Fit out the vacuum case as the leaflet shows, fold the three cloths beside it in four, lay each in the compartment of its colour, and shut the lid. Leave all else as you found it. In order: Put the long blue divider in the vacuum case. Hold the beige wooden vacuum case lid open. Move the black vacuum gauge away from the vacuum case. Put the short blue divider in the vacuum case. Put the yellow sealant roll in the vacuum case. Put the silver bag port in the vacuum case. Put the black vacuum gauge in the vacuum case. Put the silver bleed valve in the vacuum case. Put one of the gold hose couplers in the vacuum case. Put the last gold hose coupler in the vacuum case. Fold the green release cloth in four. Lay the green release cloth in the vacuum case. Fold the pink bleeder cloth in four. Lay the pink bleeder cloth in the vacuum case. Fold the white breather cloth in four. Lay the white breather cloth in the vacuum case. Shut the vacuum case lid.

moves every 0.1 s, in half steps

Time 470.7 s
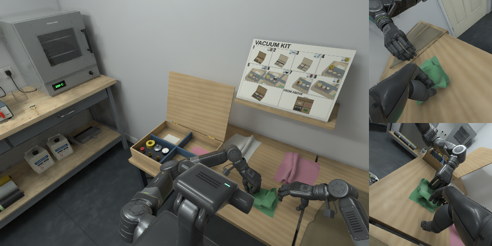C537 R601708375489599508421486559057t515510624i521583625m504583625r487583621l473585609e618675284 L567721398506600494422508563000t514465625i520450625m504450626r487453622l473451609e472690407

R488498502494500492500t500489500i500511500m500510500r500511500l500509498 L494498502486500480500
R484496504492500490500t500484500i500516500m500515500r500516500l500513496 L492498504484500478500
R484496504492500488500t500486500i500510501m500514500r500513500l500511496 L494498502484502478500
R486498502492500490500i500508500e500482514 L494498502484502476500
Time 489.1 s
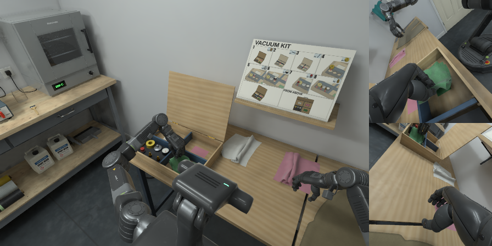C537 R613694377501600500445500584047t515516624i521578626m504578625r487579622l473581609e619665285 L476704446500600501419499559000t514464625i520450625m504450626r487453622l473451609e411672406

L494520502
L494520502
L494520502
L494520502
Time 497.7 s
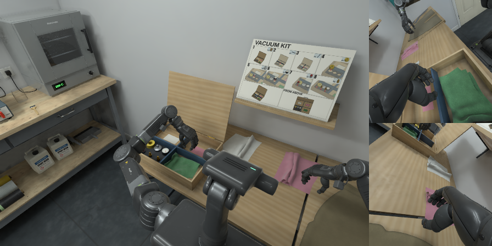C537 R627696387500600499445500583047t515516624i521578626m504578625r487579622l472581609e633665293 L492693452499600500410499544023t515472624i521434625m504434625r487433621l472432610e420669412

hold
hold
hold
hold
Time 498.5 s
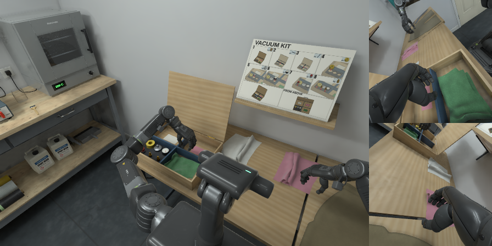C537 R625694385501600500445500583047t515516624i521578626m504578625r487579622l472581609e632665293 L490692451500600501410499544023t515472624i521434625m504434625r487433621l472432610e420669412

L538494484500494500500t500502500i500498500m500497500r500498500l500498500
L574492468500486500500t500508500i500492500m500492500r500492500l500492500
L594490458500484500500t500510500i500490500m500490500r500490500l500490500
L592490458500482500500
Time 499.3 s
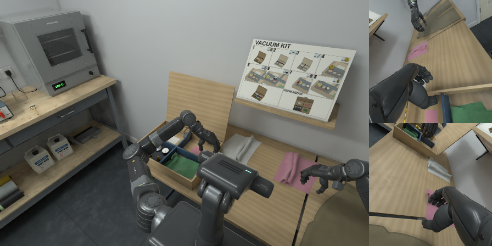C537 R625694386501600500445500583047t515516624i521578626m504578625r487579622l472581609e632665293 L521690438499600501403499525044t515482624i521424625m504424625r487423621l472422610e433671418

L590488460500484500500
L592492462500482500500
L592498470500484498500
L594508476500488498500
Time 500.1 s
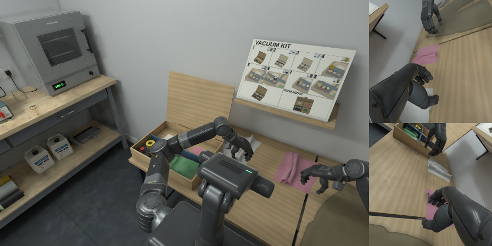C537 R625694386501600500445500583047t515516624i521578626m504578625r487579622l472581609e632665293 L560693426499600500400499504044t515482624i521424625m504424625r487423621l472422610e464671423

L594514480500488498500
L594516480500488500500
L592516480502488500500
L590516482502488498500
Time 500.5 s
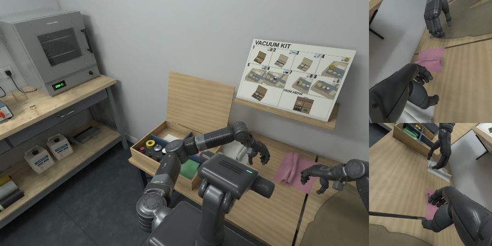C537 R625694385501600500445500583047t515516624i521578626m504578625r487579622l472581609e632665293 L580697422498600500400498496044t515482624i521424625m504424625r487423621l472422610e482671420

L590516482500488498500
L586518484500488498500
L572526490502492498500
L556532498502494498500
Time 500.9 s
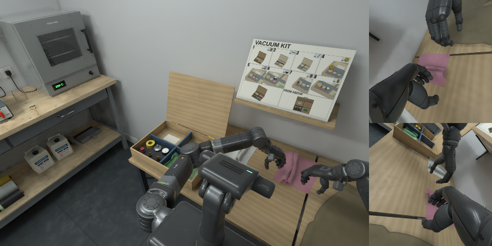C537 R625694385500600500445500583047t515516624i521578626m504578625r487579622l472581609e632665293 L599701419499600500401499488044t515482624i521424625m504424625r487423621l472422610e499671414

L544538502e544504476
L542538504500496500500
L542536504
L540534502500498498500
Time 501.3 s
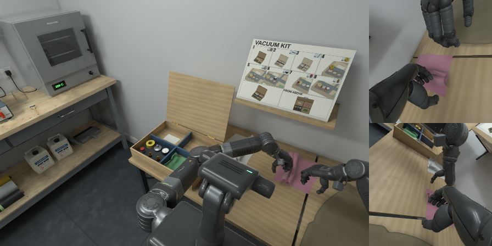C537 R625694385501600500445500583047t515516624i521578626m504578625r487579622l472581609e632665293 L609709419499600500401499485044t515482624i521424625m504424625r487423621l472422610e508672408

L526522500502498498500
hold
hold
hold
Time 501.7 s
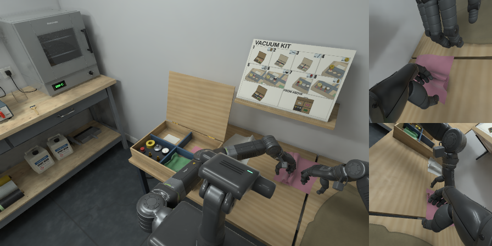C537 R625694385500600500445500583047t515516624i521578626m504578625r487579622l472581609e632665293 L612712419499600501401499485044t515482624i521424625m504424625r487423621l472422610e511672406

L496498500
hold
hold
L496498500
hold
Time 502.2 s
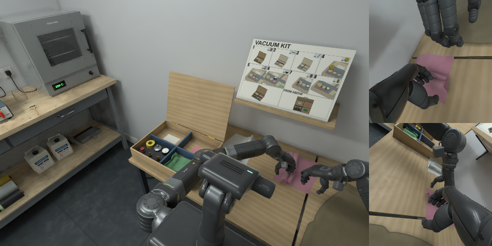C537 R625694385500600500445500583047t515516624i521578626m504578625r487579622l472581609e632665293 L612712420499600501401499485044t515482624i521424625m504424625r487423621l472422610e511673406

hold
L496496500
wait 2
L496504502500490500500t500499500r500503500l500502500
L492512506500478500500t500493499i500503500m500502499
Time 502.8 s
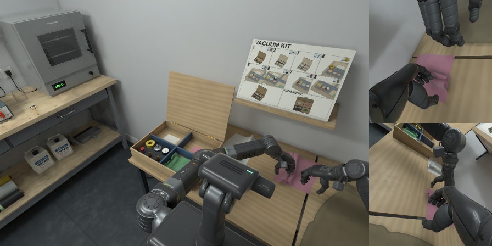C537 R625694385500600500445500583047t515516624i521578626m504578625r487579622l472581609e632665293 L612713420499600501402499482044t515482624i521424625m504424625r487424621l472422610e511673406

L490518508500472500500t500498500i500501500m500502500r500502500l500500499
L490518508500472500500t500496500i500502500m500501500l501501500
L490518508500474502500t501489499i500505500m500503500
L490518508500474502500t500499500i500500501m500500501l500501500
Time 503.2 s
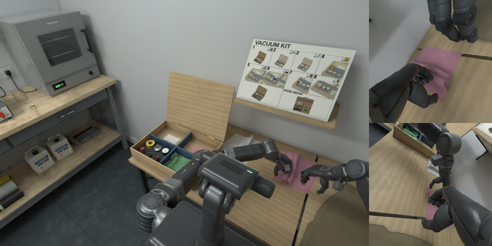C537 R625694385500600500445500583047t515516624i521578626m504578625r487579622l472581609e632665293 L610717422499600500407499463035t515476624i521426625m504426625r487426621l473423609e509675407

L494520502500484500500t500504500i500500501
L496520500m500499500
hold
L496502500
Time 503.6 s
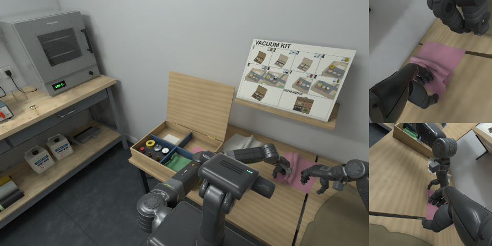C537 R625694385500600500445500583047t515516624i521578626m504578625r487579622l472581609e632665293 L610721422498600500410499456039t515480624i521426626m504426625r487426621l472424609e509677406

hold
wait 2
L498500500
L498504500
L498506498
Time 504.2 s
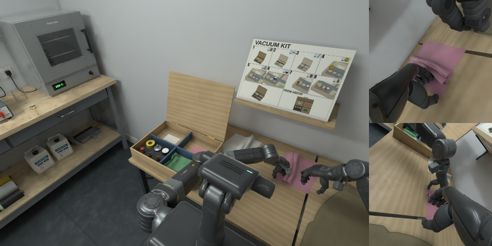C537 R625694385500600500445500583047t515516624i521578626m504578625r487579622l472581609e632665293 L610722423499600500410499457039t515480624i521427626m504426625r487426621l472424609e509677406

L496506498i500500499
L496506498
hold
L496506498
L496506498t500496500i500501500m500501500r500505500l500505500
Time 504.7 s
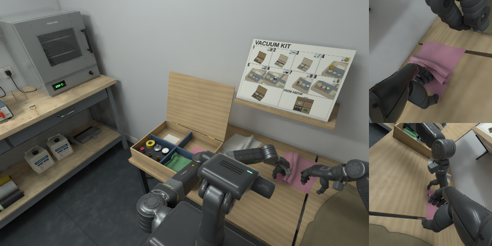C537 R625694385500600500445500583047t515516624i521578626m504578625r487579622l472581609e632665293 L610722422499600501410500456039t515480624i521426625m504426625r487426621l472424609e509677406

Lt500491499i500504500m500502500
Lt501487498i500506499m500503499
Li500506500r500502500l500502500
Lt500507502i501499501m500499501r500499500l500499500
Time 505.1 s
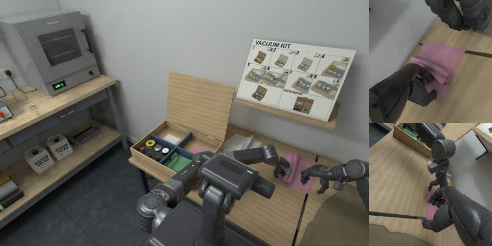C537 R625694385500600500445500583047t515516624i521578626m504578625r487579622l472581609e632665293 L610722422499600501410500457024t516468622i520430624m504429624r487431621l472429609e509677406

Lt499511502i501496501r500495500l500495500
Li501495501m500498501
Lt499496500i500503500m500504500r500505500l500505500
Lt500496500m500505500r500505500l500505500
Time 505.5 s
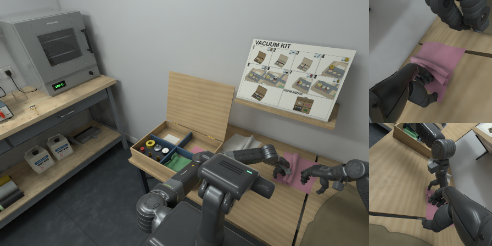C537 R625694385500600500445500583047t515516624i521578626m504578625r487579622l472581609e632665293 L610722422499600501410500457030t515475624i521430625m504429625r487430622l472428609e509677406

Ll501505500
Lt500496500i500503500m500505500r500505500l501506500
Li500503500m500505500
Lr500505500l500505500
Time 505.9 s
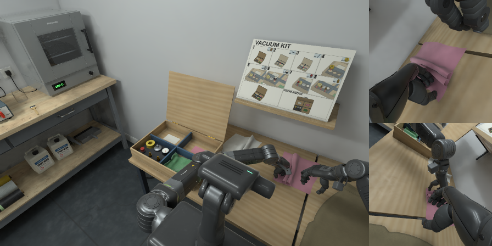C537 R625694385500600500445500583047t515516624i521578626m504578625r487579622l472581609e632665293 L610722422499600501410500457021t515470624i521433625m504435625r487436622l473435609e509677406

Lt500497500i500503500m500505500r500505500l500505500
Lt500497500m500505500r500505500l500505500
Lt500496500i500503501r500505500l500505500
L496506500t500496500m500505500r500505500l500505500
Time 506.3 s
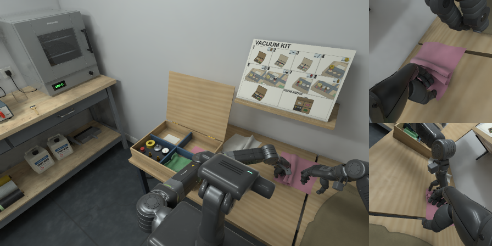C537 R625694385500600500445500583047t515516624i521578626m504578625r487579622l472581609e632665293 L610722422499600501410499457015t515467624i521436625m504440625r487441622l472441609e509677406

Lt500496500i500503500m500505500r500505500l500505500
Lt500496500i500505500m500505500r500505500l500505500
Lt500496500m500505500r500505500l500506500
Lt500495500i500504500m500505500r500505500l500506500
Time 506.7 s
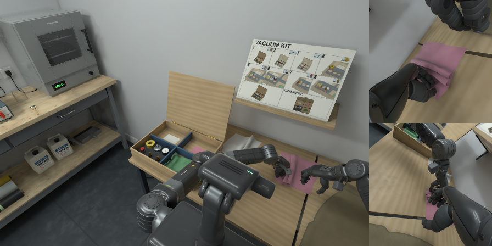C537 R625694385500600500445500583047t515516624i521578626m504578625r487579622l472581609e632665293 L610722422499600501410500457005t515463624i521440625m504446625r487447622l472447610e509677406

Lt500495500i500505500m500505500r500505500l500505500
L494506500t500495500i500505500m500505500r500505500
Lt500494500i500505500m500506500
Lt500493500i500506500
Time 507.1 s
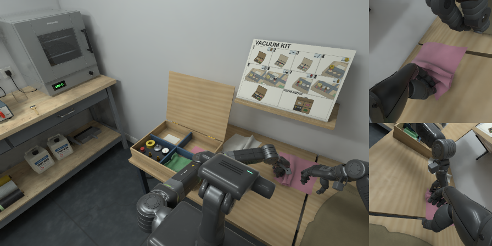C537 R625694385500600500445500583047t515516624i521578626m504578625r487579622l472581609e632665293 L610722422499600501410500457000t516461626i521445626m504450626r487453622l472451609e509677406

L494506498t500496499i500506500m500501499
Lt499497498i500506499
Lt500492498i500504499m500503499
L496506500t501481495i500507497m500505498
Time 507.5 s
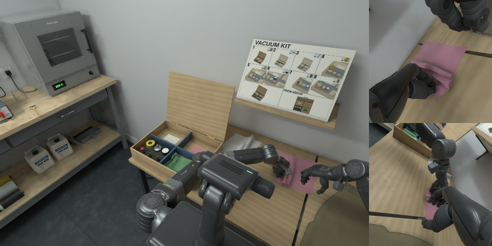C537 R625694385500600500445500583047t515516624i521578626m504578625r487579622l472581609e632665293 L610722422499600500410499457000t515461626i521448626m504450626r487453622l472451609e509677406

Lt502473491i499511495m501507497
Lt502470488i499513494m501508496
Lt503476490
hold
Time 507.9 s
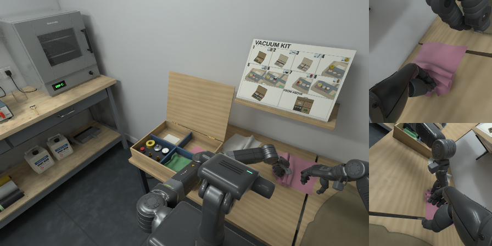C537 R625694385500600500445500583047t515516624i521578626m504578625r487579622l472581609e632665293 L610722423499600500410499457000t513451624i522449625m504453625r487453622l472451609e509677406

Lt504479491
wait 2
L496500498
L492492498
L490484498
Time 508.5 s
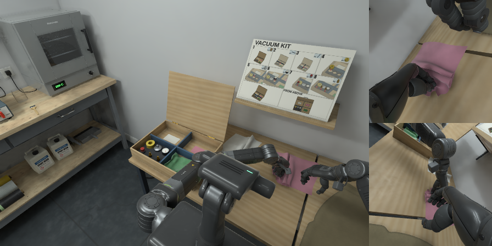C537 R625694385500600500445500583047t515516624i521578626m504578625r487579622l472581609e632665293 L609721422498600500410499457000t514450624i523448626m504453625r487453622l472451609e509677406

L490478498i497513495
L490476498
L490476498
L492482500
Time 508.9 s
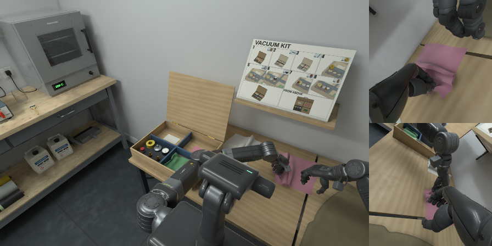C537 R625694385500600500445500583047t515516624i521578626m504578625r487579622l472581609e632665293 L608717422499600500410499457000t514450624i521446626m504453625r487453622l472451609e507676408

L496490500
Lt501506501i500503499m500496500r500496500l500496500
hold
hold
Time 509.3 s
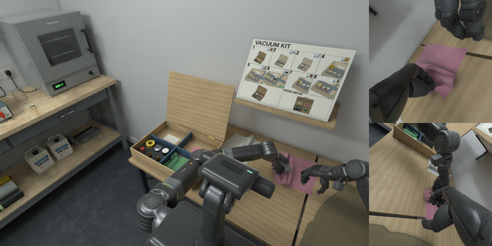C537 R625694385500600500445500583047t515516624i521578626m504578625r487579622l472581609e632665293 L608716422498600500410499457000t514453624i522446627m504452624r487450622l472448609e507675408

Lt501496498i499507497m500499500
Lt502492497i498509497m500501500
Lt502490495i498510496
Li498511496
Lt502494497i499509497
Lt502490496i499510496m501501499
Lt502489496i499511496
hold
